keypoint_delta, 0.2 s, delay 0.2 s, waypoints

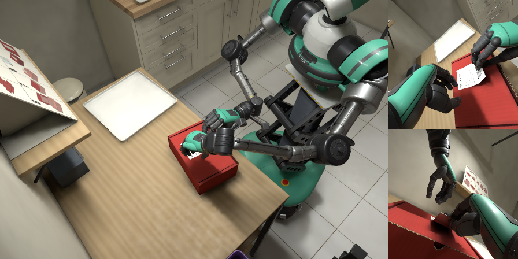R 31 850 607, -72 55 -44, -50 -84 -23, 0, tips 14 43 123, 18 53 125, 4 54 125, -12 50 120, -27 51 109. L -4 822 519, -3 100 2, 71 3 -71, 23, tips 15 -28 124, 21 -66 125, 4 -66 125, -12 -67 122, -27 -68 109. Base. Camera 1785, -2 80 60, 100 3 0

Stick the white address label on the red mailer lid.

R502505501500500500500500500t506521491i501482492m501491495r500500500l500500500 L498501503498499501498498500t500500500i500501500m499500500r500500500l500500500 B500500500
